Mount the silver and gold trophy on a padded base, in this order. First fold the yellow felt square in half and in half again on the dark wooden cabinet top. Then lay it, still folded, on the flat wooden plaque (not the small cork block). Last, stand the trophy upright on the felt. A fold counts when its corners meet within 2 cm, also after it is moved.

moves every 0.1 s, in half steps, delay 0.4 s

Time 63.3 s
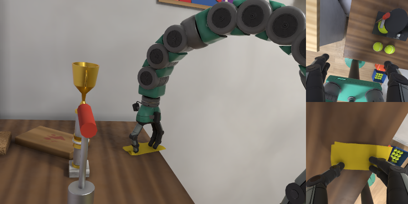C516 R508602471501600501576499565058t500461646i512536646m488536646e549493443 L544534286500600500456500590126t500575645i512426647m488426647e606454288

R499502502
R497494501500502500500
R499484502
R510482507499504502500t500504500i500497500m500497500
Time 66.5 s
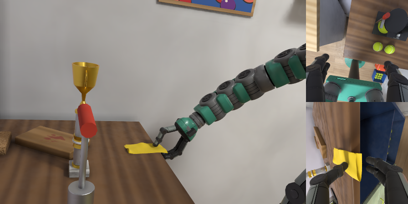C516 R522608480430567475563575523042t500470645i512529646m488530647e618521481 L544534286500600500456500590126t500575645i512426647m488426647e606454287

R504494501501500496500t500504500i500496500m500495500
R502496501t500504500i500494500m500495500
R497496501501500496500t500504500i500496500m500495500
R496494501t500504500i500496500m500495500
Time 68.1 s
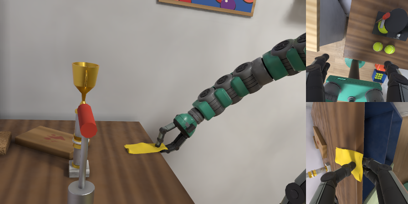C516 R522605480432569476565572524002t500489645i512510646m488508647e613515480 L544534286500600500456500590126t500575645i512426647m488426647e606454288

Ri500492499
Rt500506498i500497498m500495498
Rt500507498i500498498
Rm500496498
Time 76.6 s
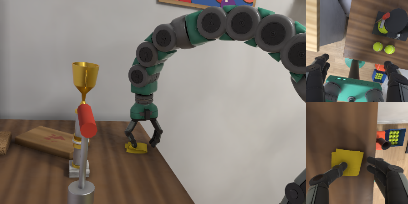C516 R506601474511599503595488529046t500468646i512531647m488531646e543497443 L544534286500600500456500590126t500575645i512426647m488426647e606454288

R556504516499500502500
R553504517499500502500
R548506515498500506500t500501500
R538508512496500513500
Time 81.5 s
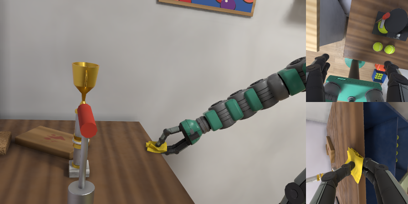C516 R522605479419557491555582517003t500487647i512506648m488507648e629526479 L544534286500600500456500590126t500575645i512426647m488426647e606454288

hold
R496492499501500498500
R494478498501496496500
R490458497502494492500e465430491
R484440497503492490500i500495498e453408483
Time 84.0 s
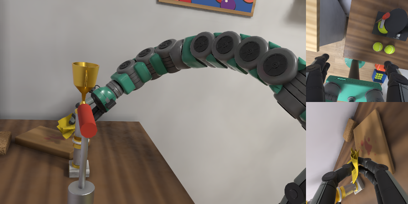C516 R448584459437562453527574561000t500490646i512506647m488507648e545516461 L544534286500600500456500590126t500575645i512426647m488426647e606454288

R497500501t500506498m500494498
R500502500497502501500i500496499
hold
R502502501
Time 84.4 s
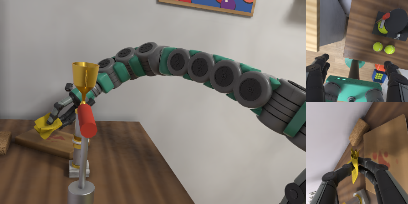C516 R435584454441561447518574565000t500490646i512506647m488507648e530528460 L544534286500600500456500590126t500575645i512426647m488426647e606454288

Ri500496498
R503506505
R503512511
R506524521
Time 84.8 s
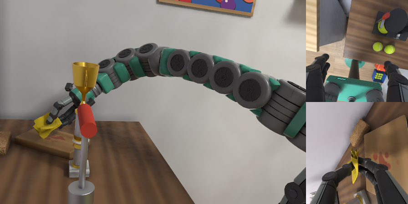C516 R435584455440560447518575564000t500490646i512506647m488507648e530528460 L544534286500600500456500590126t500575645i512426647m488426647e606454288

R508534528
R509534530504500501500
R507530530509500499500
R505520523514498496500t500505498i500497499m500495498
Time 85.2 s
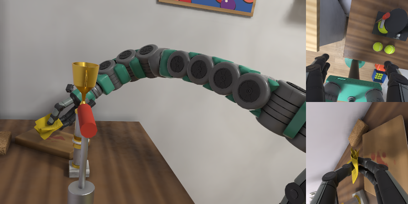C516 R435586456440560447518575564000t500490646i512506647m488507648e530529461 L544534286500600500456500590126t500575645i512426647m488426647e606454288

R501512515520496496500t500502498i500501499m500499498
R499506508529492495500t500499499i500504499m500503499
R501504504533490494500t500497499i500506499m500506499
R499502502535490495500
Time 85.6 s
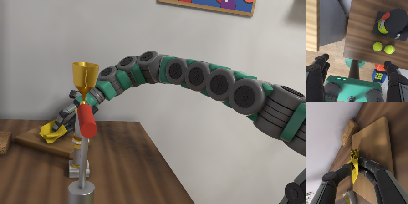C516 R437593462441562449518572566000t500490646i512506647m488507648e530535464 L544534286500600500456500590126t500575645i512426647m488426647e606454288

R500502500535490495500t500497500i500504500m500504500
R499502502535488495500t500497500i500503500m500504500
R497502501535488496500t500498500m500505501
R498502499537490497500t500498500i500502500m500507501
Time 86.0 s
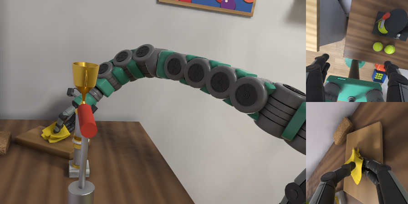C516 R437595464446573459516557581005t500488645i512510646m488510647e528531460 L544534286500600500456500590126t500575645i512426647m488426647e606454288

R500502500537490497500
R500504500536490499500t500498500i500502500m500509502
R499504502536490499500t500499500m500509502
R499504497536490499500t500498500i500502500m500511503
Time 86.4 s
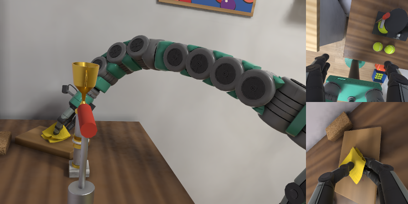C516 R437595465451583475510534593010t500485645i512513646m488510645e525523453 L544534286500600500456500590126t500575645i512426647m488426647e606454288

R498504499537490502500t500499500m500512503
R499506497531492502500t500497500i500503500m500512502
R499504502521494500500i500503500
R500504506512498502500t500494500i500505500m500512502
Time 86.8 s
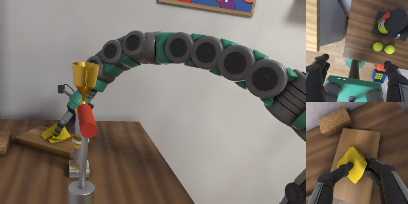C516 R437595465453588494503508600014t500483645i512515646m488513645e525516445 L544534286500600500456500590126t500575645i512426647m488426647e606454288

R500504506t500494500i500504500m500504500
R500504506t500491500i500506500m500500499
R500502506t500491501m500497499
R500502506t500489501i500506500m500501499
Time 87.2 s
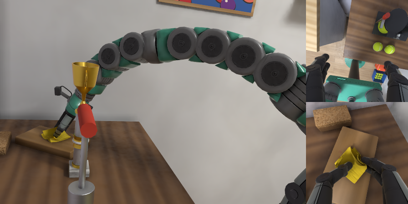C516 R436595466452587508497489599024t500480645i512518646m488525647e525512437 L544534286500600500456500590126t500575645i512426647m488426647e606454288

R500504506t500490501
R504498508498500499500t500489501i500506500m500504500
R511486510495498503500t500490501
R523470514490498505500t500490500i500506500m500505500
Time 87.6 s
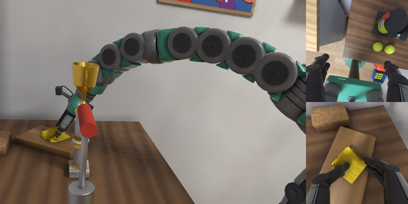C516 R437595467451587510498488599035t500474645i512524646m488527647e525512437 L544534286500600500456500590126t500575645i512426647m488426647e606454288

R533454521485500508500t500498500i500504500m500504500
R534450519484500510500t500502500i500504500m500504500
R528460517487500506500t500504500
R518474510492500504500
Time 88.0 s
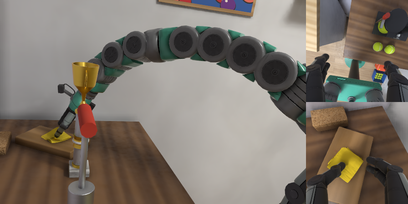C516 R438593469450586507497490599051t500462646i512530646m488530646e526511439 L544534286500600500456500590126t500575645i512426647m488426647e606454288

hold
R501496503
hold
hold
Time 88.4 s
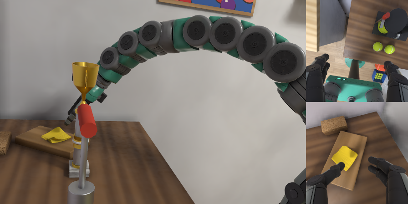C516 R445585473446584499497499600055t500463646i512535646m488534646e535504446 L544534286500600500456500590126t500575645i512426647m488426647e606454288

R500500500
R503500499i500501500m500501500
R514496488499500504500
R531490474500498506500t500499500i500502500m500502500
R556484455499498510500
R570476445500498513500t500497500i500502500m500503500
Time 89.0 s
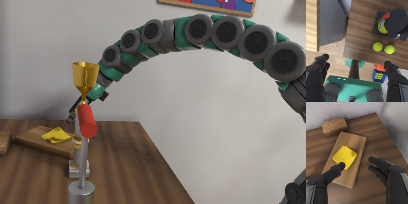C516 R445584473445584499497500600054t500463645i512535646m488534646e536503447 L544534286500600500456500590126t500575645i512426647m488426647e606454288

R577474438498496514500t500498500i500502500
R577474438498496514500t500497500i500502500m500503500
R573476435498496514500i500502500
R568476432498496512500t500497500i500503500m500503500
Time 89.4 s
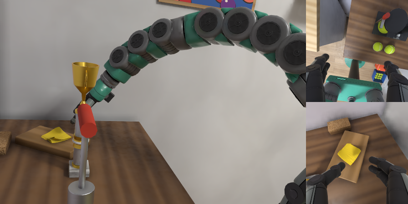C516 R451582468441581498497500600056t500463645i512536646m488536646e544497445 L544534286500600500456500590126t500575645i512426647m488426647e606454288

R561472427498496514500
R554472423499496516500t500498500i500503500m500502500
R548474417497496516500t500498500m500502500
R542474417498494514500t500498500i500503500m500502500
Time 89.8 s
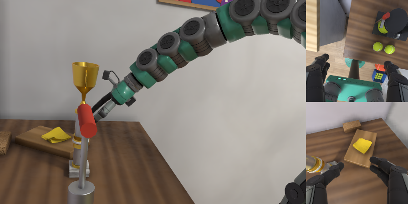C516 R467576455433574496495500600061t500460645i512538646m488539646e564488444 L544534286500600500456500590126t500575645i512426647m488426647e606454288

R532480433498496512500t500498500m500502500
R522482452499498510500
R513492473
R502498492499498502500
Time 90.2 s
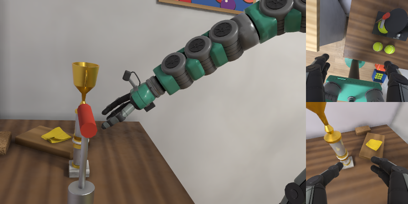C516 R479570438424565494492500600066t500458645i512541646m488541646e581485442 L544534286500600500456500590126t500575645i512426647m488426647e606454288

hold
R499500502
hold
hold
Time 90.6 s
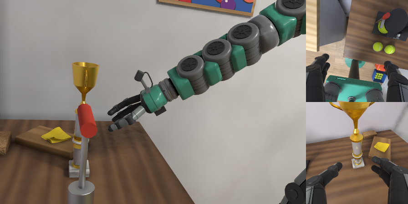C516 R484567427420560493491500600069t500456645i512543646m488542646e588485440 L544534286500600500456500590126t500575645i512426647m488426647e606454288

R487506500498500506500
R475512500498500512500
R461520498498500518500
R451522495498500520500t500501500i500499500m500499500
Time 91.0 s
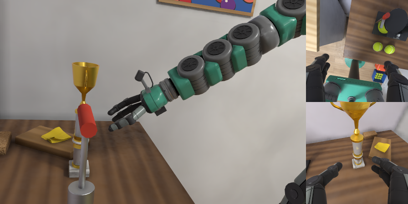C516 R484567427420560492490500599070t500456645i512543646m488543646e589486440 L544534286500600500456500590126t500575645i512426647m488426647e606454288

R451520497498500520500
R457516497499500516500t500503500i500497500m500497500
R463512497499502510500t500504500i500497500m500497500
R468508496500502506500t500502500e475528498
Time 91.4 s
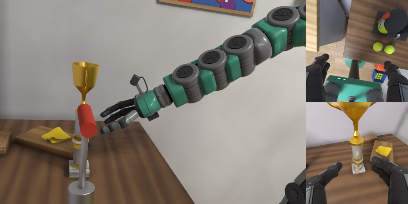C516 R478569427415552491490500599070t500456645i512543646m488543646e587495446 L544534286500600500456500590126t500575645i512426647m488426647e606454288

R470506495498500506500t500504500i500497500m500497500e474516496
R472506495498500506500t500510499i500492500m500492500e477514495
R482502498t500502500i500498500m500498500
Rt500498500m500501500
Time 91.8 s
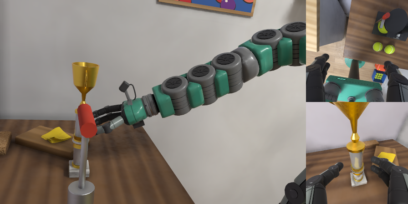C516 R469572426410544491490500600064t500459645i512541646m488540646e583510451 L544534286500600500456500590126t500575645i512426647m488426647e606454288

hold
Rt500500501i500500501m500500501
Rt500505500i500497500m500496500
Rt500502500i500498500m500498500
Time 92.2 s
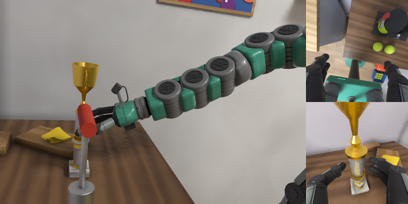C516 R464573425409541491490501600054t500464645i512536646m488536646e578513451 L544534286500600500456500590126t500575645i512426647m488426647e606454288

Rt500505499i500496499m500496499
Rt500502500i500497500m500497500
Rt500503500i500498500m500498500
Rt500508498i500494499m500494499
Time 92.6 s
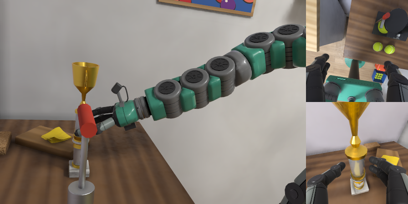C516 R464573425409541491490501600054t500464646i512536647m488536647e578513451 L544534286500600500456500590126t500575645i512426647m488426647e606454288

Rt500503500i500496500m500496500
Rt500506499i500495499m500495499
Rt500513497i500489498m500489498
Rt500501501i500497501m500497501
Rt500502500i500498500m500499500
Rt500509498i500494499m500494499
